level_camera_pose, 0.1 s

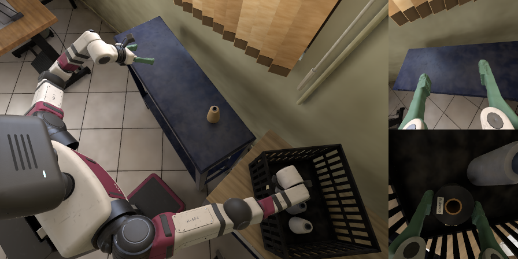R 360 925 94, 20 98 -8, -34 0 -94, 79. L -236 726 648, 53 64 55, 72 0 -69, 100. Camera 1915, -1 93 37, 100 1 0
R590731274520598492466500406079 L441682412553564555572500431100

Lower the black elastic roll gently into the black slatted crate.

R590732273520598492466500406070
